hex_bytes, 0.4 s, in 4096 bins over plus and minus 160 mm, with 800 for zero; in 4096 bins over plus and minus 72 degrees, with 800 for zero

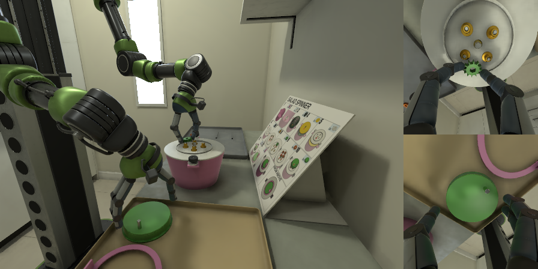R -130 286 365, 0 100 0, -81 0 -59, 116, tips 0 -67 145, 12 66 147, -12 66 147. L -56 194 620, 1 100 1, -70 2 -72, 41, tips 0 26 147, 12 -19 147, -12 -46 147. Base. Camera 336, 0 29 96, 100 1 0

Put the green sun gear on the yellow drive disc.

8008008008008008001538008008008008008008008008008A481175C79E79F81CB26800800800800800800800800800800800800
